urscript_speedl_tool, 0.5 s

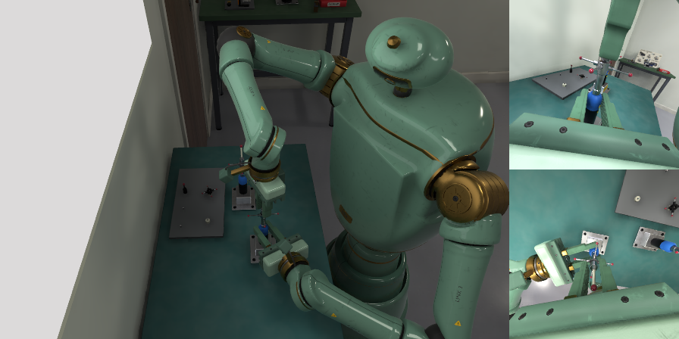R 15 721 600, 0 100 0, -45 0 89, 20. L 14 803 600, -48 10 87, 87 0 49, 24. Base. Camera 895, -1 70 71, 100 1 0

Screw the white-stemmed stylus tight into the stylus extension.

speedl(in_tool([0.001, 0.000, 0.002, 0.00, 0.00, -1.01]), a=5) # right
rq_move(223) # right
speedl(in_tool([0.000, 0.000, 0.000, 0.00, 0.00, 0.00]), a=5) # left
rq_move(254) # left
set_base([0.000, 0.000, 0.000])
